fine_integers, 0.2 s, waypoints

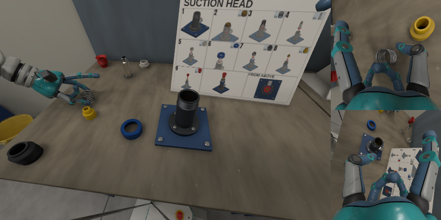R 363 -111 285, 18 69 -71, 97 -25 0, 56, tips 0 -35 123, 87 0 115, 0 34 123, 17 0 79. L 381 379 24, 44 -52 -73, -76 -65 1, 60, tips 0 37 123, 88 0 115, 0 -37 123, 17 0 79. Base. Head 16 48. Camera 152 22 302, 64 18 -74, 27 -96 0
36283,-11132,28468,-20069,-15475,-8276,5566,0,-3468,12279,8741,0,11498,0,3438,12302,1736,0,7933,38124,37861,2415,24178,-11153,9459,5998,0,3673,12347,8775,0,11481,0,-3665,12340,1715,0,7892,0,0,0,2779,8372

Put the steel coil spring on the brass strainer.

36244,-11150,28402,-20125,-15482,-8264,5563,0,-3487,12198,8737,0,11528,0,3385,12337,1731,0,7994,38125,37872,2440,24133,-11196,9454,3976,0,2363,12358,8781,0,11507,0,-2815,12435,1715,0,7959,24,5,-3,2811,8271
